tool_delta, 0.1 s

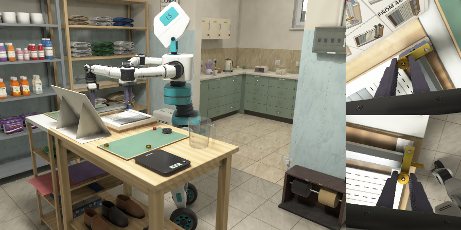R -317 470 2075, 0 100 0, 67 0 74, 25. L -522 470 1875, 0 100 0, -37 0 93, 23. Base. Camera 572, 0 26 96, 100 -1 0

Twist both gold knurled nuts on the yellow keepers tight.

R499500500500500551490 L499500500500500552490 B500500500
